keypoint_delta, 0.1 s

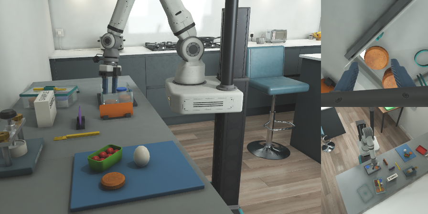R -237 321 1194, -7 98 -16, 41 18 90, 59. Base. Camera 383, -1 32 95, 100 2 0

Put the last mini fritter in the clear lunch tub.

R502459495 B500500500
